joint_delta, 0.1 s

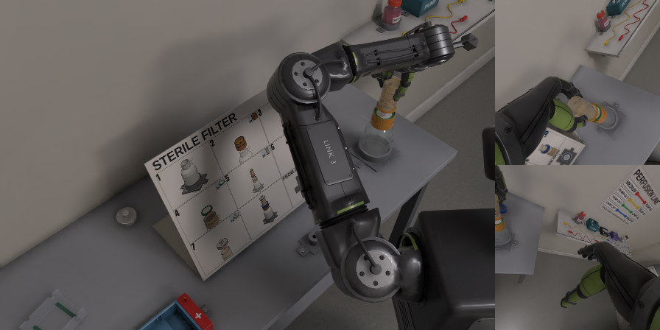R joints 104 51 -67 94 -97 91 -152, 520 -245 1111, 0 1 -100, 97 25 0, 96, tips 15 -12 123, 21 106 124, 4 106 125, -13 107 122, -28 104 102. L joints 120 20 -104 94 80 -83 89, 533 51 1023, 0 0 -100, -97 -26 0, 34, tips 15 -22 124, 24 -70 125, 6 -70 125, -10 -43 56, -22 -42 51. Torso joints 329. Base. Camera -332 417 1792, 64 -2 -76, -4 -100 0

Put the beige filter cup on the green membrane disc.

R500501500501500500500500 L494499498504493504507485t502483496i499508498m501507498r500500500l500500500
